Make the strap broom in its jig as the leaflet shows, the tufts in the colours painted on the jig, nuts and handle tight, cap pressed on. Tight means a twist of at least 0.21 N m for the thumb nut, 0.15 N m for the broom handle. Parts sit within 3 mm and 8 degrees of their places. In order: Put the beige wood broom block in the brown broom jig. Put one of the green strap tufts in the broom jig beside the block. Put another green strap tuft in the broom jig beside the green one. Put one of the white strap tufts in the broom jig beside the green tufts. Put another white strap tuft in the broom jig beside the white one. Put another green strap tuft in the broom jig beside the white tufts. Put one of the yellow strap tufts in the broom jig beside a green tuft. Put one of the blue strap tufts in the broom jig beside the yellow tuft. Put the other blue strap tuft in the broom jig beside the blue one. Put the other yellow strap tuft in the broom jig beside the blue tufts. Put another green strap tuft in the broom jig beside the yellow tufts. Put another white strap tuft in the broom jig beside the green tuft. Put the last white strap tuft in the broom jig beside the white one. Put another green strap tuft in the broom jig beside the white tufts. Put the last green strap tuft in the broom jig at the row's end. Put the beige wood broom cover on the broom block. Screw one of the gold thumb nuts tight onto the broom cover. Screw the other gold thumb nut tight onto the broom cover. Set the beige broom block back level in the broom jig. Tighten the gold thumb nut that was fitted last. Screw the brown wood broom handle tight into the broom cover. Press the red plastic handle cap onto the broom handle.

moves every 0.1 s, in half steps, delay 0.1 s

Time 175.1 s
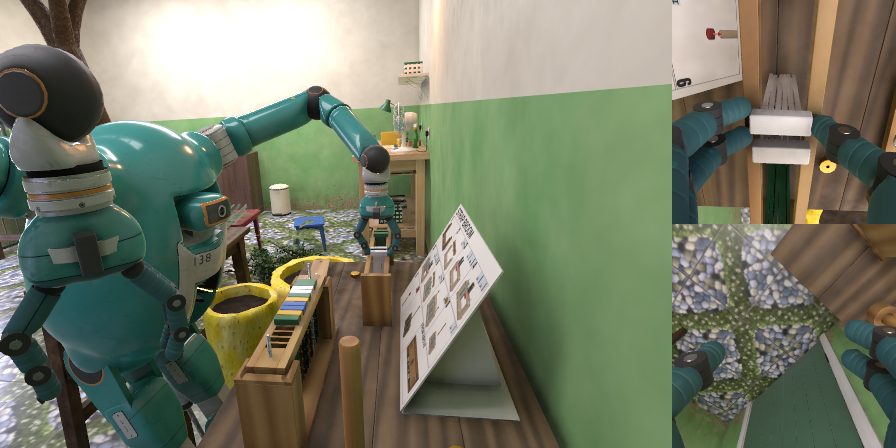C516 R444553330500600500581500558083t500449645i512550647m488550647e369489328 L522589494500600500401500516041t500527646i512469647m488470647e486494549

Lt500490497i500509498
Li500509498m500510498
hold
L499492502
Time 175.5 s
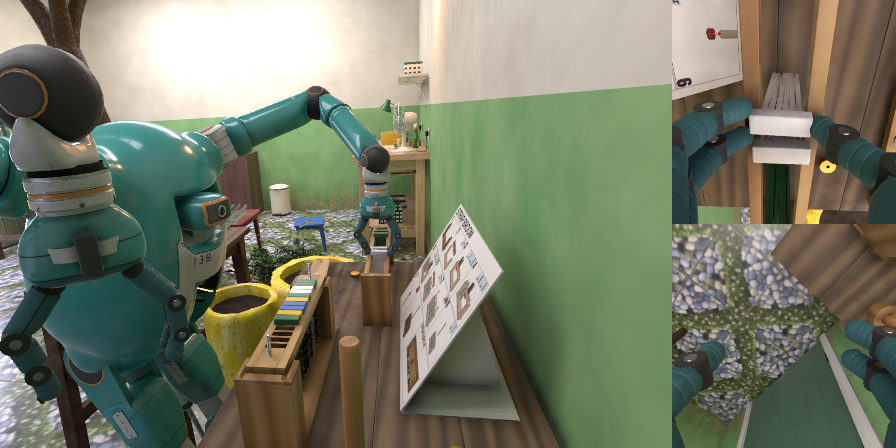C516 R444553330500600500581500558083t500449645i512550647m488550647e369489328 L522589494500600500401500516039t500526645i512471646m488470646e486494549

L499482502i500508499
L501472498
L501466498
L501450498
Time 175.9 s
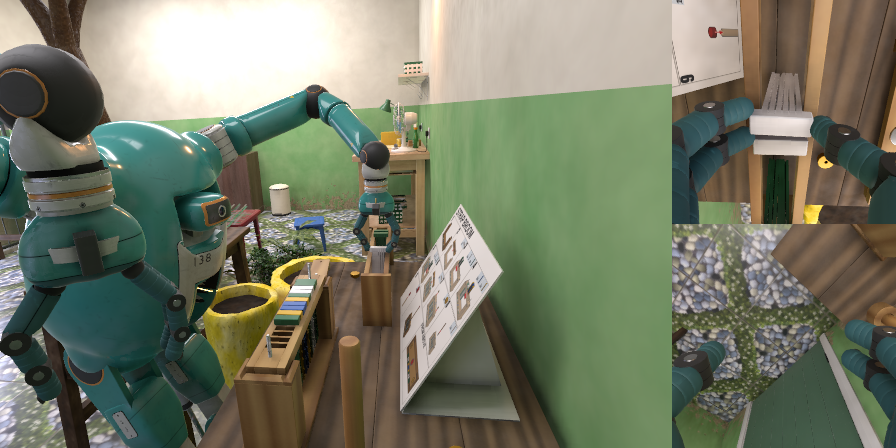C516 R444553330500600500581500558083t500449645i512550647m488550647e369489328 L522585494500600500401500516038t500526645i512471646m488471646e484492550

L500434500
L501420498
L501414498e481466505
L500412500
